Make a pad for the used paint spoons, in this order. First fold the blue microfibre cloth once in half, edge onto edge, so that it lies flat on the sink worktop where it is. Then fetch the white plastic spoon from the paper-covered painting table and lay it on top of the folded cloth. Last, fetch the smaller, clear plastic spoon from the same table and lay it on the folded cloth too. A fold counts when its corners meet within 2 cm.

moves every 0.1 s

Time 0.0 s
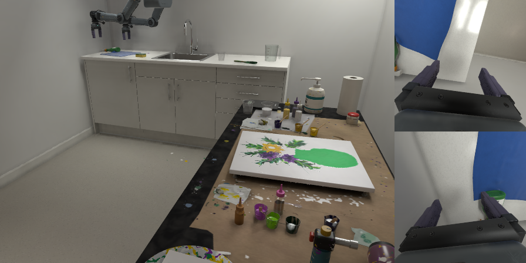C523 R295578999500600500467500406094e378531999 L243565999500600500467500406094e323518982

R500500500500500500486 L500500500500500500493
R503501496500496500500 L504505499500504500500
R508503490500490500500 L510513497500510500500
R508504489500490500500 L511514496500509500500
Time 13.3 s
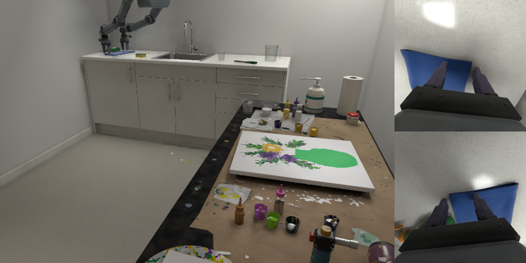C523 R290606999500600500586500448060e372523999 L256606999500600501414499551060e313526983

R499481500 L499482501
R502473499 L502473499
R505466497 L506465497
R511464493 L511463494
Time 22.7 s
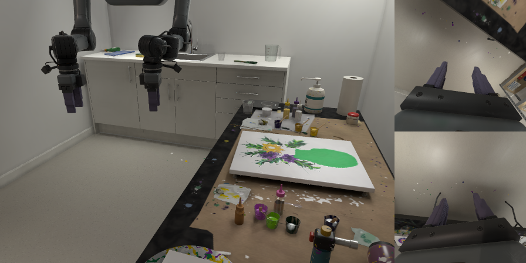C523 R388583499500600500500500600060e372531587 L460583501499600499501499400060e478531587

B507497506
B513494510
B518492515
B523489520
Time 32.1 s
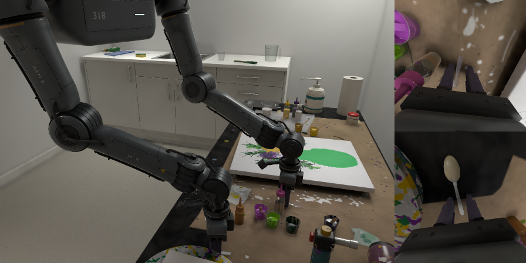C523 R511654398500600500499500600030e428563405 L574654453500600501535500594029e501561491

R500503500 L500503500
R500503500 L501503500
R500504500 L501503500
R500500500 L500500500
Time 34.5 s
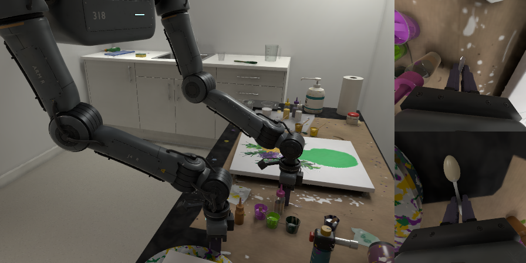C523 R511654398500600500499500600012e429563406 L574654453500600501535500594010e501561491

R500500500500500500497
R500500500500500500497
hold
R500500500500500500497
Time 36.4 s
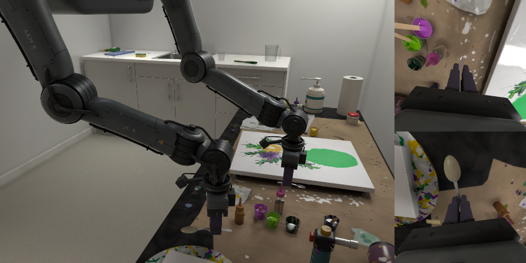C523 R511633398500600500499500600006e428544406 L574634453500600500535500594010e500543491

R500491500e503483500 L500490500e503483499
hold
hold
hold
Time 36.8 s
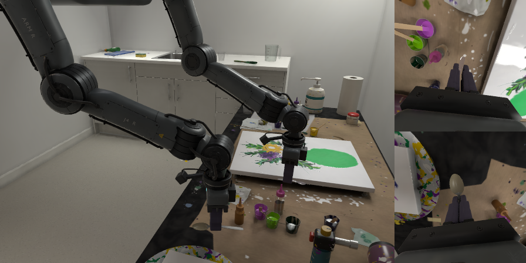C523 R511631398500600500499500600006e429540406 L574631453500600500536500593010e501538491

hold
hold
R500491500500496500500 L500491500500507500500
R501482499500491500500 L499481498500514500500
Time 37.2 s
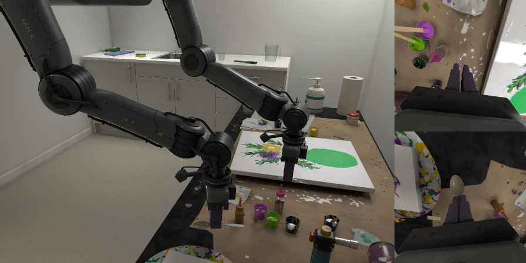C523 R511628398500600500495500600006e428541405 L574628453500600500542500591010e500539491

R505475493500488500500 L497474491500520500500
R509472486500485500500 L494471483500525500500
R514471481500482500500 L493472477500528500500
R516472480500480500500 L492474476500529500500
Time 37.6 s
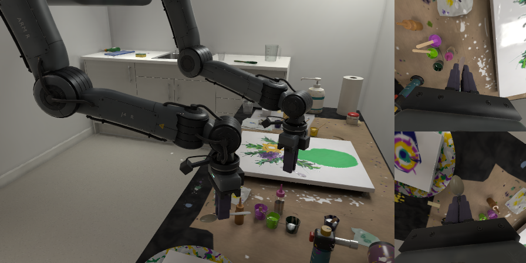C523 R516616392500600500471500596006e427541401 L571616446501600500573499568010e498540494

R517473478500479500500 L492474474500530500500
R517472477500480500500 L491472472500530501500
R518472477500480500500 L491472471500530501500
R518472477501480500500 L490472471500530500500
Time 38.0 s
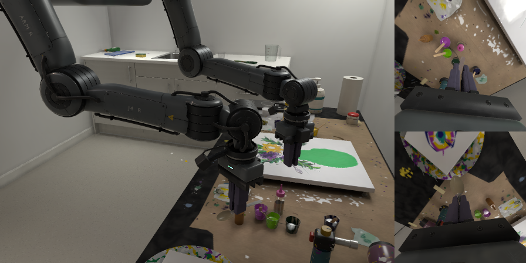C523 R523604382501600500442500582007e433539397 L567604433501600500596499528010e498539491

R518472477501481500500 L491472472500529500500
R518472477500481500500 L491472471500529501500
R518472477499481500500 L491472471500530501500
R517473477500481500500 L491472472500529500500
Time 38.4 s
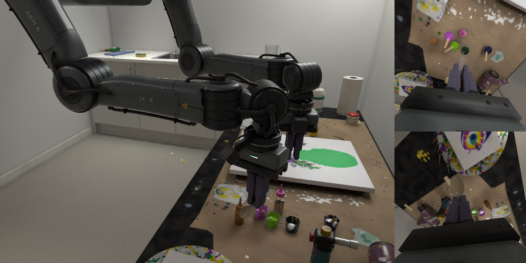C523 R531592371501600500421500561007e442535393 L563592421500600500598500482010e499537483

R515477481500484500500 L492477477500525500500
R512481486500487500500 L493482482500519500500
R507487491500491500500 L495488488500513501500
R505492493500495500500 L497492492500509501500
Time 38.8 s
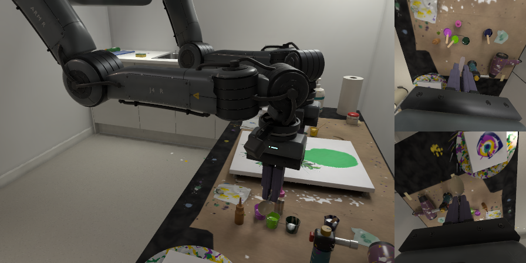C523 R535584365501600500411500546007e449531390 L560584414500600500590500457010e499535476

R503497496 L499496496
R501499499500499500500 L500499499500501500500
hold
hold
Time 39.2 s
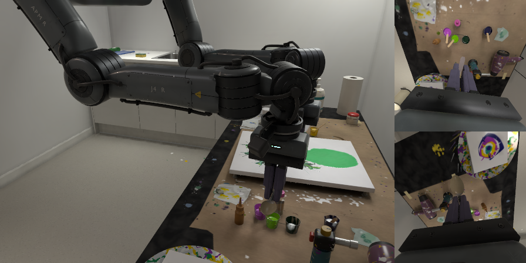C523 R536584365501600500411500545007e450530389 L560584413500600500589500455010e499535475

hold
B497501497
B492502491
B486503484
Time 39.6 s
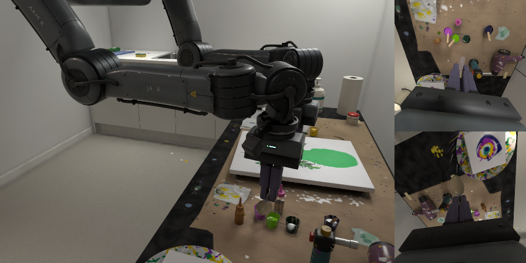C523 R533584365501600500411500546007e448530390 L558584412500600500588500453010e498535476

B480504478
L499500500 B474505472
B468507466
B464508461
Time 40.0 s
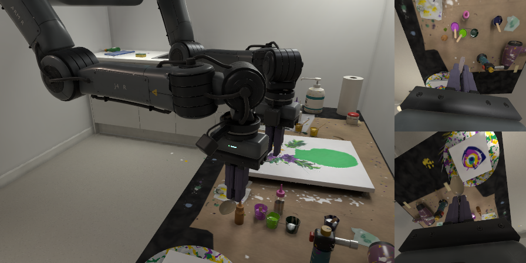C523 R515584365501600500416500554007e435530397 L544584410500600500584500445010e492535478

B459510455
B454511450
B450512446
B446513441
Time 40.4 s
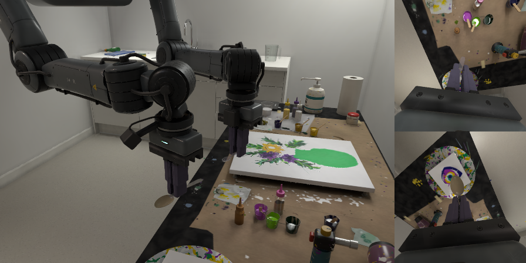C523 R485584369501600500426500567007e412530413 L521584410500600500574500433010e481535485

B443514437
B440515434
B437517431
B435517428
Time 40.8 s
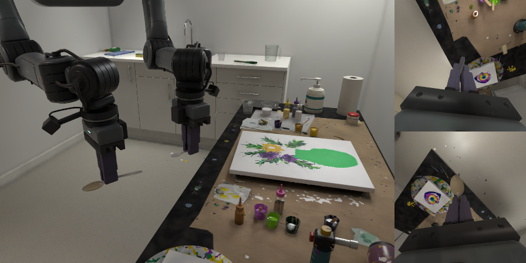C523 R448584382501600500441500581007e386530440 L491584414500600500558500419010e468535496

B433518426
B431518424
B431518423
B430519422
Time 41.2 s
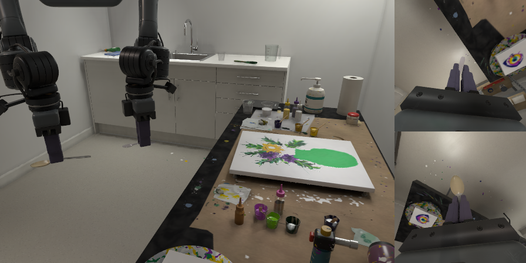C523 R410584406501600500462500592007e363530476 L459584426500600500538500407010e456535511

B430519423
B431518424
B432518425
B434518427
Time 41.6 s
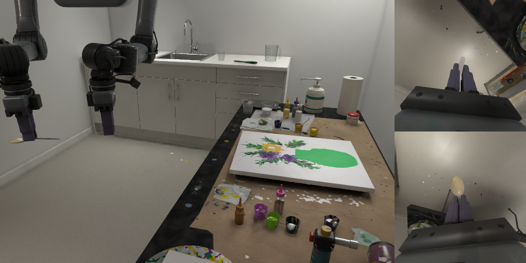C523 R378584438501600500485500599007e350530517 L432584446500600500515500401010e448535530

B436517429
B438516431
B440515434
B444514438
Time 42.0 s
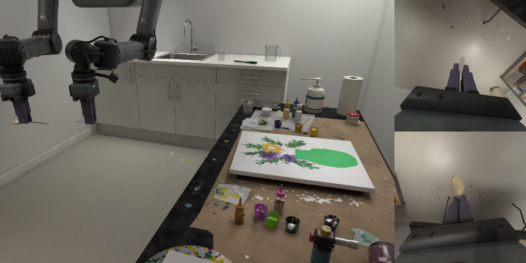C523 R358584472501600500505500600007e346530556 L411584469500600500494500400010e444535547

B447513442
B451512447
B456510451
B461509456
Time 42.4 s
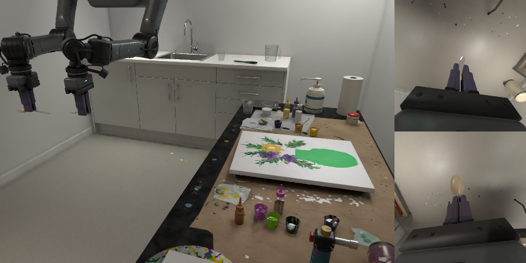C523 R347584500501600499521500598007e349530586 L399584488500600500478500402010e445535561

B465508462
B470507468
B476505474
B482504480
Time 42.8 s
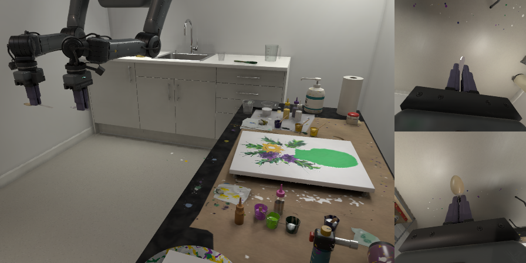C523 R343584517501600499530500595007e353530604 L394584501500600500469500405010e446535570

B487502486
B493501492
B498499496
B499496495
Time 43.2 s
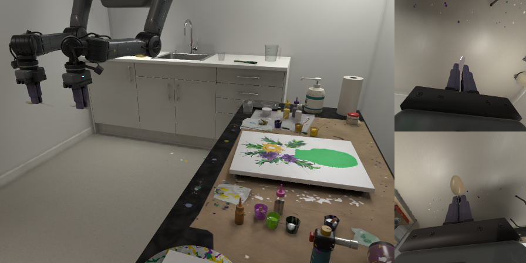C523 R341584521501600499533500595007e354530609 L392584503500600500467500406010e446535572

B497490489
B494484481
B491478474
B489473469
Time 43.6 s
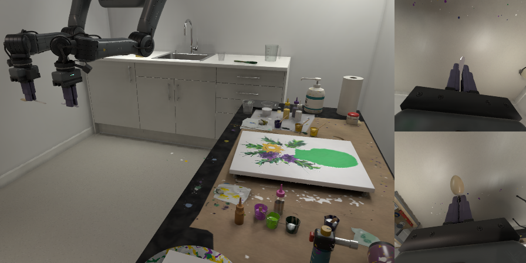C523 R328584532500600499539500592007e348530618 L378584512500600500461500408010e438535576

B488468463
B486463457
B484458451
B482454446
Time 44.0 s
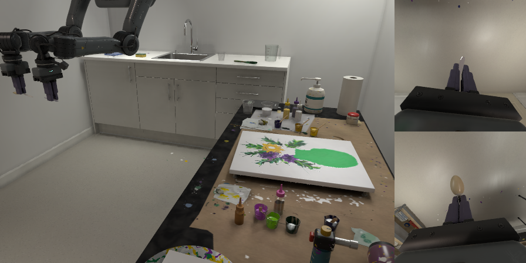C523 R303584560500600499551500586007e335530640 L349584533500600500449500414010e419535587

B481450441
B479447437
B477444433
B476441430
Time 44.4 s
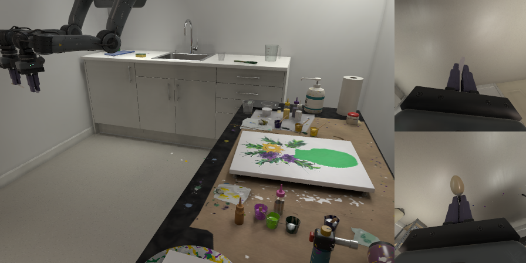C523 R274584605500600499567500574007e322530676 L314584569500600500433500426010e393535608

B475439427
B474436425
B473435423
B472434422
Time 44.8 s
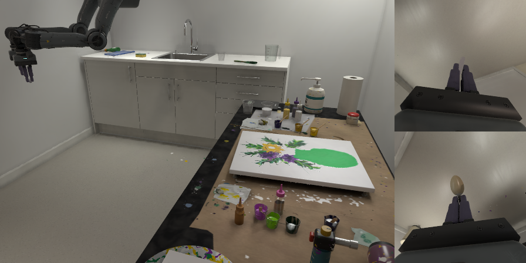C523 R252584664500600499582500557007e315530721 L282584620500600500417500444010e369535638

B472433420
B472433420
B472434421
B473435422
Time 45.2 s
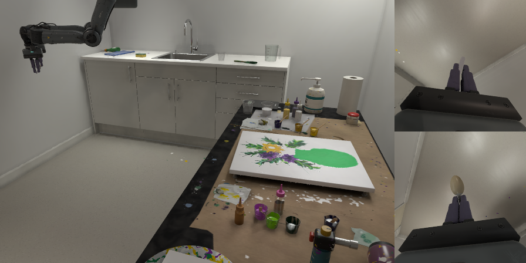C523 R244584730500600499594500535007e319530770 L263584679500600500406500466010e352535676

B473435423
B474437425
B475439428
B477442431
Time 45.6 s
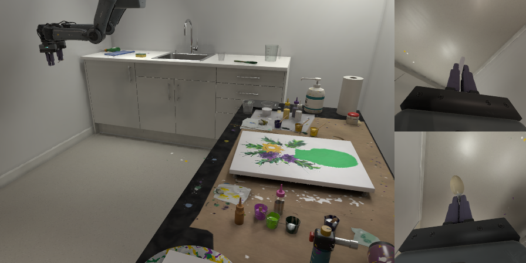C523 R252584791500600499599500513007e334530813 L258584737500600500401500488010e344535715

B478445435
B479449439
B481452443
B483456448
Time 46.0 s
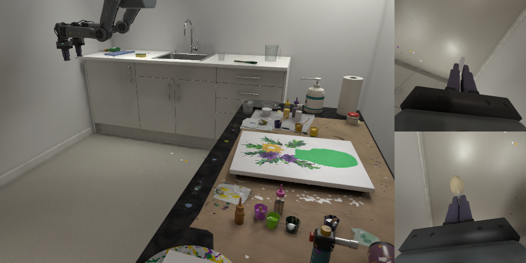C523 R268584838500600499600500494007e354530846 L265584784500600500400500506010e345535747

B485460453
R500500499 B487465459
B489470465
B491475471
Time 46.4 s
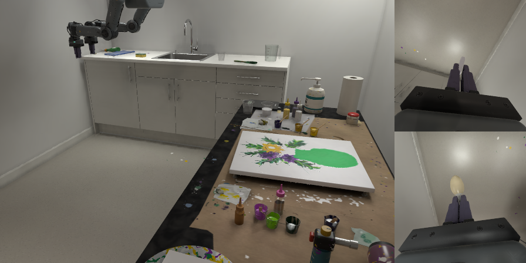C523 R283584867500600499598500482007e371530866 L273584814500600500402500518010e349535769

B493481477
B495486483
B497491490
hold
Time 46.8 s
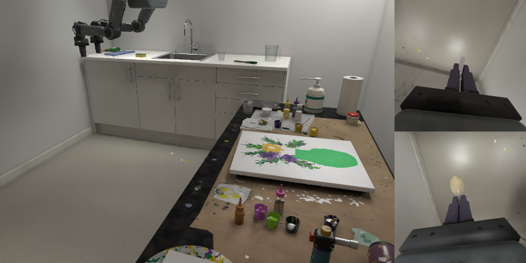C523 R290584877500600499597500478007e379530873 L278584825500600500403500523010e351535778

hold
hold
B501498499
B503494498
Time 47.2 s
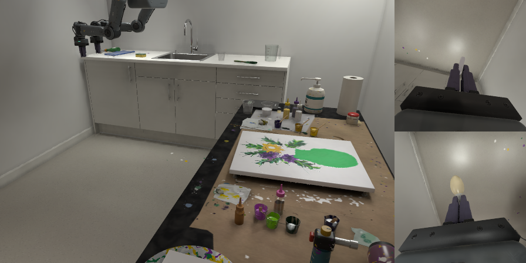C523 R289584877500600499597500478007e378530873 L277584825500600500403500523010e351535778

B507489497
B510484496
B514479494
B517474493
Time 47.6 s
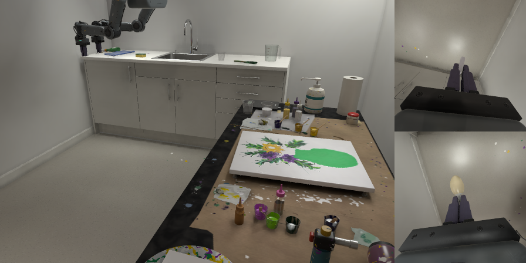C523 R288584888500600499597500476007e378530882 L276584836500600500403500524010e349535787

B520469492
B523465491
B526461490
B528457489
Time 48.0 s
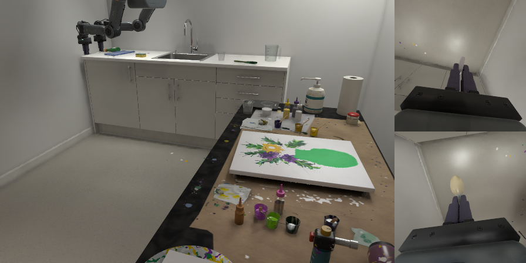C523 R286584910499600500596500473007e376530900 L272584858500600500404500527010e345535806

B530453487
B532450486
B534448486
B536445486
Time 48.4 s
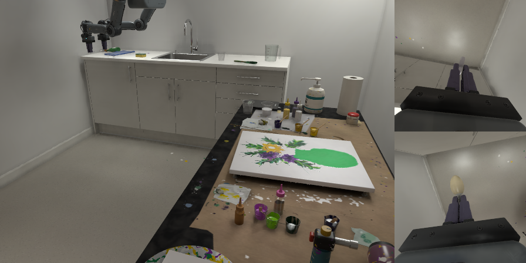C523 R285584942499600500595500469007e374530927 L269584891500600500405500531010e339535834

B537443485
B538441484
B538441484
B539440484
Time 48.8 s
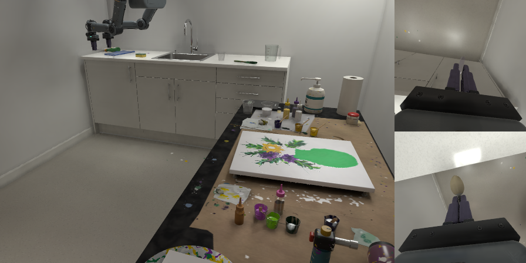C523 R285584979499600500594500465007e373530959 L266584928500600500407500536010e334535868

B539440484
B539439484
B538440485
B538442485
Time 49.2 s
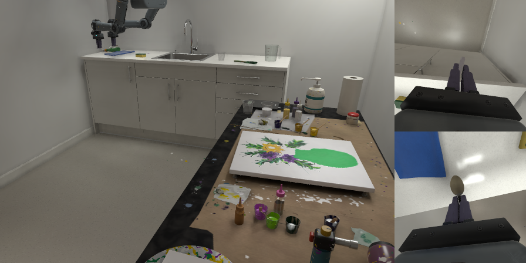C523 R287584999499600500592500460007e374530992 L266584966500600500408500540010e330535903

B537444485
B535445485
B534448486
B532451487
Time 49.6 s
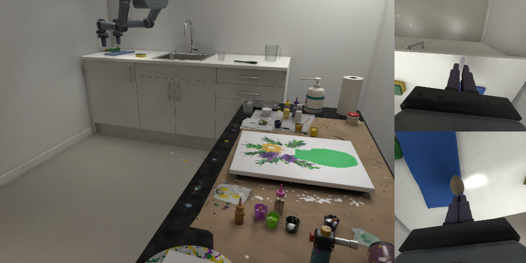C523 R291584999499600500590500456007e376530999 L267584999500600500410500544010e329535935

B530454488
B527457489
B525462490
B523466491
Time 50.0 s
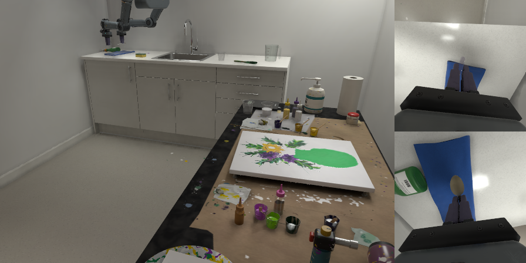C523 R294584999499600500588500453007e379530999 L269584999500600500412500547010e328535960

B520470492
B516475493
B513480495
B510485496
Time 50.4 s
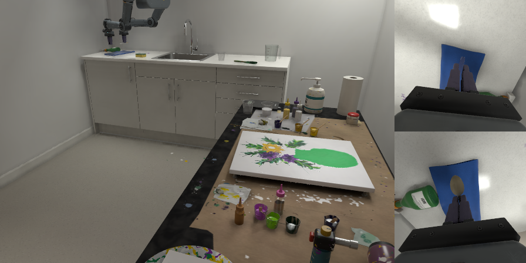C523 R296584999499600500587500452007e381530999 L270584999500600500413500549010e328535975

B506490497
B503496499
hold
hold
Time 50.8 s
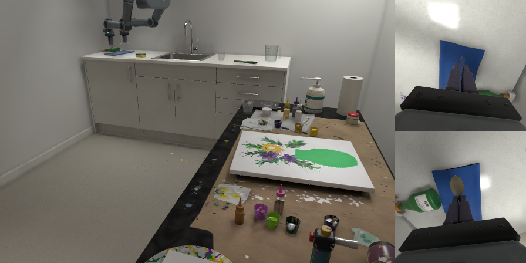C523 R296584999499600500587500451007e381530999 L270584999500600500413500549010e328535978

hold
hold
hold
R498513499
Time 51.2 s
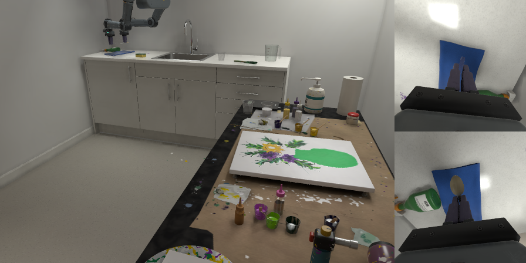C523 R296584999499600500587500451007e381530999 L270584999500600500413500549010e328535978

R496527498
R495538497
R494543497500500500500
R497539498
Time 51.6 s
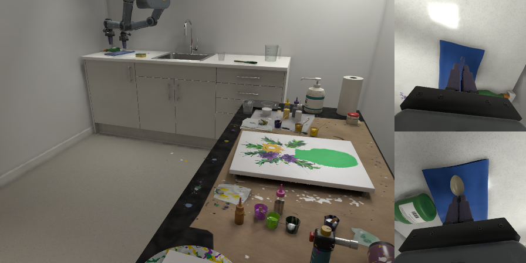C523 R294602999500600500587499451007e379528999 L270584999500600500413500549010e329535978

R499528500
R500517500
R500509500500500500523
R500505500
